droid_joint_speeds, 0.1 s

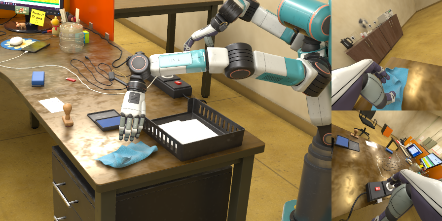R joints 127 14 -82 102 -105 97 -93, 547 80 171, 0 0 -100, 100 0 0, 93, tips 15 -10 122, 21 103 119, 4 105 123, -13 105 119, -28 101 98. L joints -45 138 28 42 94 -77 102, 664 633 72, 12 8 -99, 27 -96 -4, 32, tips 15 -24 122, 21 -71 123, 4 -70 123, -13 -72 119, -28 -74 107. Torso joints 143. Camera 167 2120 858, 22 -89 -41, -96 -26 5

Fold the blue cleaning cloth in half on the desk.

[0.00, 0.01, 0.00, 0.00, 0.00, 0.00, 0.00, 0.00, 0.000, 0.000, 0.000, 0.000, 0.000, 0.000, 0.000, 0.000, 0.000, 0.000, 0.000, 0.000, 0.000, 0.000, 0.000, -0.53, 0.29, 0.17, -0.82, 0.30, -0.28, 0.04, 0.66, 0.000, 0.000, 0.000, 0.000, 0.000, 0.000, 0.000, 0.000, 0.000, 0.000, 0.000, 0.000, 0.000, 0.000, 0.000, 0.000]
